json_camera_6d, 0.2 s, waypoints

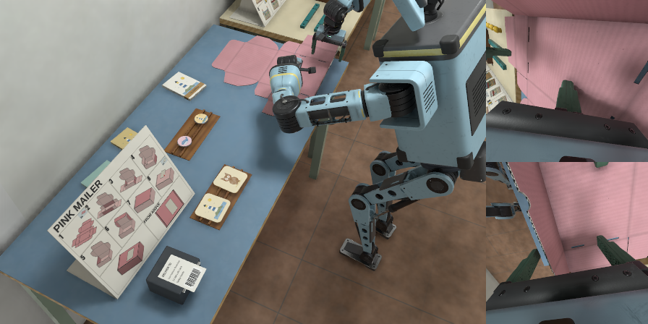R 357 -457 1902, -2 63 77, -92 -32 24, 110. L 226 -361 1892, 27 3 96, -31 95 6, 0. Base. Camera 2041, 0 -64 -77
{"right": {"position": [0.357, -0.457, 1.902], "rotation": [-0.403, 0.704, -0.585, -0.915, -0.320, 0.244], "gripper": 0.110}, "left": {"position": [0.226, -0.361, 1.892], "rotation": [0.911, 0.313, -0.268, -0.309, 0.949, 0.058], "gripper": 0.000}, "base": [0.000, 0.000, 0.000]}

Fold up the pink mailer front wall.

{"right": {"position": [0.355, -0.457, 1.904], "rotation": [-0.403, 0.703, -0.586, -0.915, -0.318, 0.248], "gripper": 0.110}, "left": {"position": [0.224, -0.349, 1.903], "rotation": [0.912, 0.309, -0.269, -0.313, 0.949, 0.030], "gripper": 0.000}, "base": [0.000, 0.000, 0.000]}
